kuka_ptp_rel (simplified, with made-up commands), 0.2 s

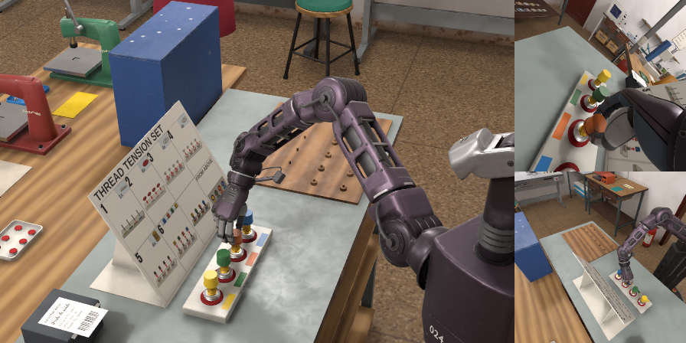R joints 16 126 -80 89 15 50 65, 210 -559 81, -1 0 -100, 92 39 0, 21, tips 10 22 104, 20 55 105, 6 55 104, -8 34 52, -17 33 47. Torso joints 606. Base. Camera 860 538 1127, -45 -69 -57, -83 56 -2

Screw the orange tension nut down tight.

PTP_REL {A1 2.48, A2 4.89, A3 -2.15, A4 11.95, A5 11.24, A6 -20.14, A7 7.47}
GRIP(5.7)
SET_thumb({thumb_x 1.1, thumb_y 1.5, thumb_z -1.3})
SET_index({index_x 0.5, index_y -1.7, index_z 0.1})
SET_ring({ring_x 0.1, ring_y 0.0, ring_z -1.5})
SET_little({little_x 0.4, little_y 0.0, little_z -1.2})
